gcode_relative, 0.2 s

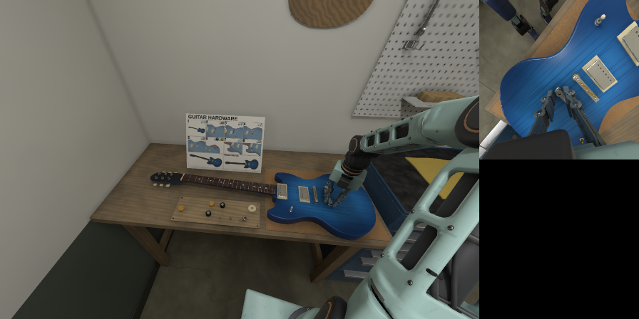R 500 -109 88, 0 0 -100, 40 92 0, 22. Base. Head 15 42. Camera 1 157 687, 72 19 -67, 26 -97 0

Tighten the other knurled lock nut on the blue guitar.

G91 G1 X-0.7 Y-0.3 Z-0.1
